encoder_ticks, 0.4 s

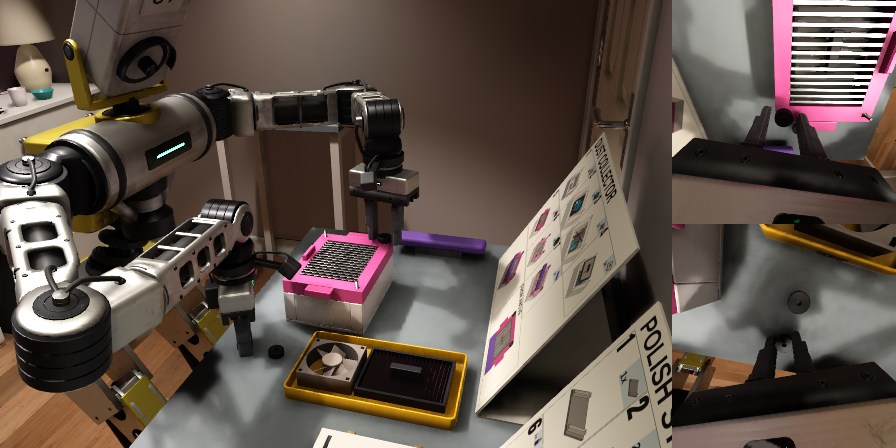R joints 78 43 -91 135 -103 90 -118, 285 -121 814, 0 0 -100, 50 -86 0, 22. L joints 86 36 -79 102 -91 99 -36, 437 130 900, 0 0 -100, -98 21 0, 36. Torso joints 324. Base. Camera 710 -734 1351, -35 83 -43, 93 36 -6
2933,2535,1014,3583,876,3069,705,22,3030,2459,1145,3211,1011,3173,1636,36,324,0,0,2048

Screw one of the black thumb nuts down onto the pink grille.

2933,2535,1014,3583,876,3069,705,18,3026,2457,1150,3210,1008,3176,1966,36,324,0,0,2048
